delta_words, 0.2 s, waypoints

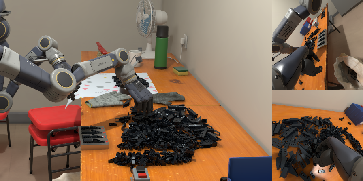R 51 569 1638, 1 96 29, 82 16 -55, 9, tips 15 30 124, 15 64 126, 7 44 74, -10 40 66, -21 39 60. L -239 533 1679, 26 97 2, -56 14 82, 9, tips 15 -30 125, 15 -64 126, 6 -44 74, -10 -40 66, -21 -39 60. Base. Camera 1377, 1 28 96, 100 -4 0

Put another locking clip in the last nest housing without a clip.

R right 0 tipaway 0 close 1t500500500i500500500m500500500r500500500l500500500 L right 0 open 1t500499500i500500500m500501499r500500499l500499501 B500500500
